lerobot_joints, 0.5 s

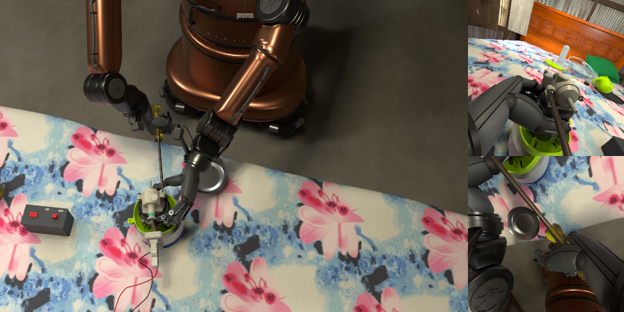R joints 3 81 3 46 10 66 63, 574 -8 155, -34 89 -31, 12 -29 -95, 0, tips 29 46 96, 17 34 55, 5 33 55, -7 29 51. L joints 10 103 35 33 -32 -20 45, 774 -5 139, 55 -76 -34, -81 -59 -1, 56, tips 13 -4 105, 17 -73 105, 3 -73 106, -11 -76 103. Torso joints 8. Camera 1172 264 1273, -44 -11 -89, -25 97 1
{"right_j1.pos": 3.2, "right_j2.pos": 80.6, "right_j3.pos": 2.9, "right_j4.pos": 46.3, "right_j5.pos": 10.1, "right_j6.pos": 65.8, "right_j7.pos": 63.4, "right_grip.pos": 0, "right_thumb_x.pos": 28.8, "right_thumb_y.pos": 45.7, "right_thumb_z.pos": 96.4, "right_index_x.pos": 17.1, "right_index_y.pos": 33.6, "right_index_z.pos": 55.1, "right_middle_x.pos": 5.2, "right_middle_y.pos": 33.3, "right_middle_z.pos": 55.1, "right_ring_x.pos": -7.4, "right_ring_y.pos": 28.8, "right_ring_z.pos": 50.7, "left_j1.pos": 10.0, "left_j2.pos": 103.5, "left_j3.pos": 35.1, "left_j4.pos": 33.1, "left_j5.pos": -31.9, "left_j6.pos": -19.5, "left_j7.pos": 45.1, "left_grip.pos": 69, "left_thumb_x.pos": 13.4, "left_thumb_y.pos": -4.2, "left_thumb_z.pos": 104.8, "left_index_x.pos": 17.1, "left_index_y.pos": -72.6, "left_index_z.pos": 105.5, "left_middle_x.pos": 3.2, "left_middle_y.pos": -72.7, "left_middle_z.pos": 105.6, "left_ring_x.pos": -11.0, "left_ring_y.pos": -76.0, "left_ring_z.pos": 102.6, "t1.pos": 7.9}

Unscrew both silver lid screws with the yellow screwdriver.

{"right_j1.pos": -8.1, "right_j2.pos": 76.4, "right_j3.pos": -9.0, "right_j4.pos": 55.7, "right_j5.pos": 1.5, "right_j6.pos": 54.1, "right_j7.pos": 74.1, "right_grip.pos": 0, "right_thumb_x.pos": 28.8, "right_thumb_y.pos": 47.9, "right_thumb_z.pos": 96.1, "right_index_x.pos": 18.0, "right_index_y.pos": 36.2, "right_index_z.pos": 50.1, "right_middle_x.pos": 5.7, "right_middle_y.pos": 35.2, "right_middle_z.pos": 49.5, "right_ring_x.pos": -7.6, "right_ring_y.pos": 32.6, "right_ring_z.pos": 48.1, "left_j1.pos": 9.9, "left_j2.pos": 103.4, "left_j3.pos": 34.9, "left_j4.pos": 33.5, "left_j5.pos": -31.1, "left_j6.pos": -19.9, "left_j7.pos": 44.5, "left_grip.pos": 51, "left_thumb_x.pos": 14.3, "left_thumb_y.pos": -36.2, "left_thumb_z.pos": 99.8, "left_index_x.pos": 16.7, "left_index_y.pos": -50.6, "left_index_z.pos": 102.4, "left_middle_x.pos": 3.8, "left_middle_y.pos": -60.7, "left_middle_z.pos": 102.7, "left_ring_x.pos": -11.1, "left_ring_y.pos": -71.0, "left_ring_z.pos": 102.5, "t1.pos": 7.9}
